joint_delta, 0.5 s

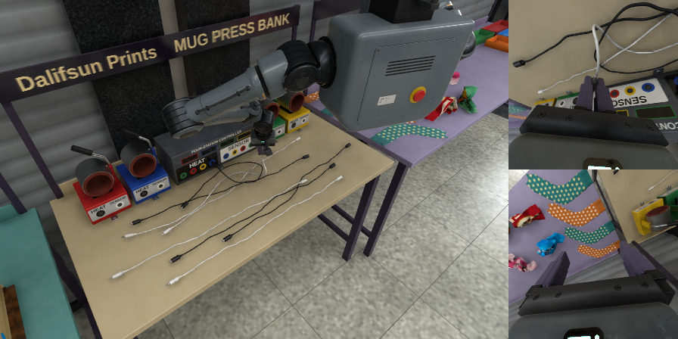R joints 134 -11 122 75 84 47 -144, 541 -374 1342, 0 0 -100, 0 100 0, 94. L joints 19 68 -64 131 -41 -52 102, 303 240 902, 34 -10 -94, 27 96 0, 10. Torso joints 537. Base. Camera -694 587 1730, 71 -22 -66, -30 -95 0

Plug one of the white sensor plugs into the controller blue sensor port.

L435561497506608462597490 B500500500
